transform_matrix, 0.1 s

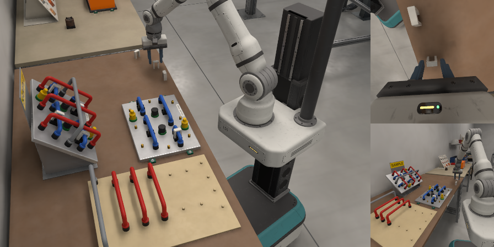R 159 -551 37, 0 0 -100, 90 -44 0, 41. Base. Camera 1025 783 978, -47 -60 -64, -79 62 0
matrix: 0.442 0.897 -0.003 0.159 0.897 -0.442 0.002 -0.551 0.001 -0.003 -1.000 0.037; gripper: 0.041
base: 0.000 0.000 0.000

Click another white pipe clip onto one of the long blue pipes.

matrix: 0.441 0.897 -0.002 0.158 0.897 -0.441 0.000 -0.550 -0.001 -0.002 -1.000 0.030
